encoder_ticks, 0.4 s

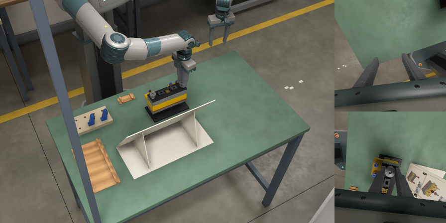R joints 83 8 -104 90 -98 75 1, 564 59 153, 0 0 -100, 99 -11 0, 29. L joints 93 65 -115 119 80 -70 -148, 490 374 187, 0 0 -100, -41 -91 0, 68. Torso joints 901. Base. Camera 1497 -880 1506, -48 43 -77, 65 76 2
2990,2135,864,3074,936,2898,2057,29,3112,2785,744,3403,2963,1247,360,68,901,0,0,2048

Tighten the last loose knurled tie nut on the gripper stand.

2971,2143,890,3078,921,2922,2752,21,3112,2786,744,3405,2962,1246,362,68,901,0,0,2048
